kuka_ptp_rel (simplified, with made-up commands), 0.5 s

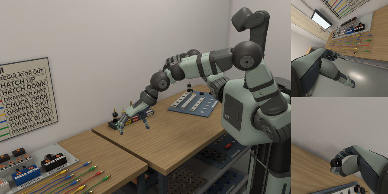R joints 160 59 -68 52 -3 -31 -2, 222 -847 1024, 0 1 -100, 27 -96 -1, 28, tips 12 19 105, 20 59 105, 5 60 105, -8 36 47. L joints 153 1 31 91 31 -25 0, 570 72 1155, 0 0 -100, -100 0 0, 81, tips 13 10 103, 18 -89 104, 3 -89 105, -11 -90 102. Torso joints 743. Base. Camera 677 879 1579, -17 -92 -35, -98 19 -3

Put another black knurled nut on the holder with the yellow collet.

R: PTP_REL {A1 0.08, A2 -0.11, A3 -0.07, A4 0.18, A5 0.00, A6 0.08, A7 0.00}
R: GRIP(13.1)
R: SET_thumb({thumb_x 0.7, thumb_y -2.5, thumb_z 0.9})
R: SET_index({index_x 0.6, index_y 1.6, index_z 0.7})
R: SET_middle({middle_x 0.1, middle_y 1.1, middle_z 0.3})
R: SET_ring({ring_x 0.0, ring_y -0.5, ring_z 0.9})
L: PTP_REL {A1 0.02, A2 0.06, A3 -0.02, A4 0.05, A5 -0.02, A6 0.03, A7 -0.02}
SET_base({forward 8.4, left 7.4, turn_left 3.63})
